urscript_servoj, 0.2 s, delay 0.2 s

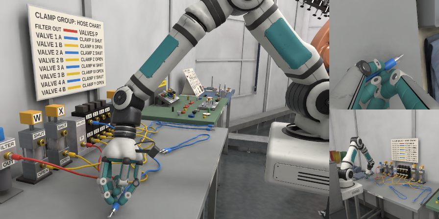R joints -27 34 106 42 43 -34, 494 349 43, -12 44 -89, 88 46 11, 8, tips 0 -12 148, -20 6 93, 10 14 147, -6 5 148, 12 3 124. Torso joints 670. Base. Camera 159 806 393, 40 -89 -22, -91 -41 1
servoj([-0.4716, 0.5870, 1.8463, 0.7244, 0.7469, -0.5901])
rq_move(242)
set_thumb([0.000, -0.012, 0.148])
set_index([-0.020, 0.006, 0.093])
set_middle([0.010, 0.014, 0.147])
set_ring([-0.006, 0.005, 0.148])
set_little([0.012, 0.003, 0.124])
set_torso([0.670])
set_base([0.000, 0.000, 0.0000])

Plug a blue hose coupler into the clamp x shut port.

servoj([-0.4648, 0.5017, 1.8771, 0.7035, 0.7188, -0.5052])
rq_move(255)
set_thumb([0.000, -0.007, 0.145])
set_ring([-0.002, 0.001, 0.145])
set_little([0.012, 0.004, 0.124])
set_base([0.000, 0.000, -0.0001])
